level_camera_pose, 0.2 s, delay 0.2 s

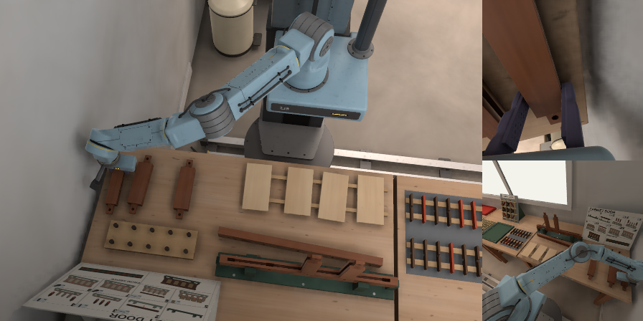R -437 1264 545, -16 99 2, -98 -16 11, 38. Base. Camera 1287, -2 91 41, 100 2 0
R391816386484599502402484511038 B500500500

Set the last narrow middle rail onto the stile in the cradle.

R394818386493600501401493511036
